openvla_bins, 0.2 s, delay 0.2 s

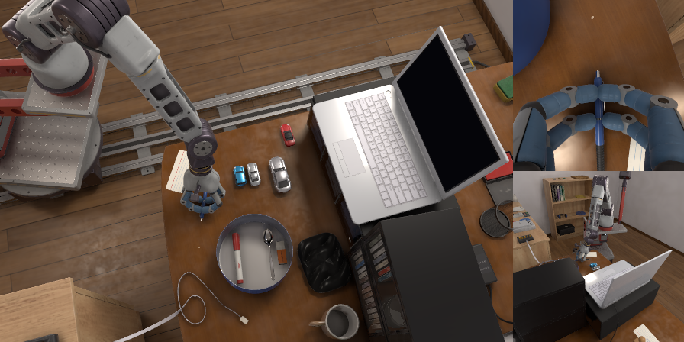R -150 101 1292, -4 71 70, -99 -10 4, 0, tips 18 -7 131, 18 6 131, -18 12 131, -18 -11 131. Base. Camera 1254, 0 -36 -93

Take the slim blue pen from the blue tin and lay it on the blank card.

128 124 119 128 128 128 1 128 129 128 128 127 128 128 127 128 128 129 128 128 128 128
